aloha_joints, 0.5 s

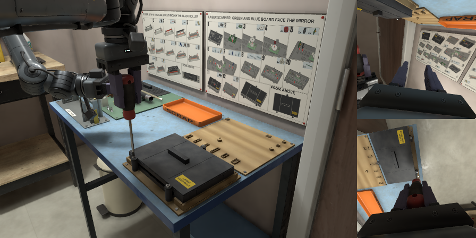R joints -23 17 -34 122 0 -94 -53, 219 -105 187, 0 0 -100, -100 -2 0, 31. L joints 7 33 -90 76 52 28 40, 317 54 162, 70 -71 0, 71 70 0, 44. Torso joints 728. Base. Camera -34 -605 385, 56 72 -41, 78 -63 -3
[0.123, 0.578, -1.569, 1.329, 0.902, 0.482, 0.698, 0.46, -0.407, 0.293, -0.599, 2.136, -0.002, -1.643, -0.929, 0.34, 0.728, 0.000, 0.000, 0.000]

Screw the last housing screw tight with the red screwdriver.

[0.122, 0.579, -1.569, 1.330, 0.902, 0.482, 0.698, 0.46, -0.319, 0.387, -0.805, 2.126, 0.455, -1.633, -0.032, 0.00, 0.728, 0.000, 0.000, 0.000]
